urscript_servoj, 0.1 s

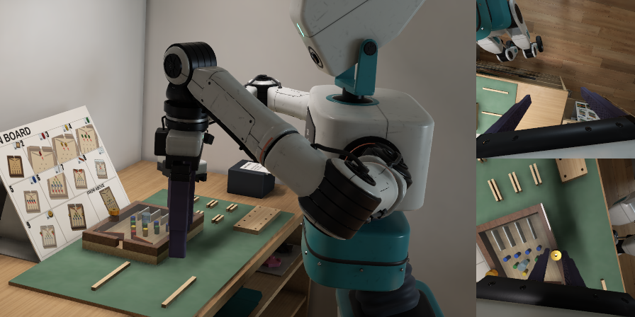R joints 85 59 -90 116 -94 88 -166, 409 -258 67, 0 0 -100, -68 73 0, 32. L joints 122 72 -90 110 -69 115 -137, 359 361 289, 0 0 -100, 0 100 0, 128. Torso joints 330. Base. Camera 280 1494 733, 0 -96 -27, -100 -2 7
servoj([1.4916, 1.0296, -1.5705, 2.0172, -1.6416, 1.5279, -2.8992]) # right
rq_move(192) # right
servoj([2.1323, 1.2552, -1.5732, 1.9157, -1.2033, 2.0021, -2.3982]) # left
rq_move(0) # left
set_torso([0.330])
set_base([0.000, 0.000, 0.0000])

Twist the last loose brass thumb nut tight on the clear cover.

servoj([1.4908, 1.0301, -1.5699, 2.0143, -1.6391, 1.5267, -2.9016]) # right
rq_move(254) # right
set_base([0.000, 0.000, 0.0002])
